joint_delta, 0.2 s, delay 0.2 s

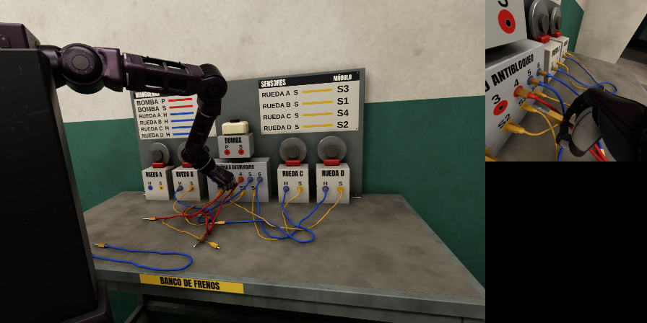R joints -11 86 -45 101 33 -66 -169, 233 -560 95, 38 -25 -89, -71 -70 -10, 0, tips 14 29 90, 16 45 91, 5 38 52, -9 36 47, -18 35 43. Torso joints 886. Base. Camera -688 -199 423, 88 -41 -22, -44 -90 -7

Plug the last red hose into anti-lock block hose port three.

R793476214463498488461500t502513493i503487492m500500500r500500500l500499500
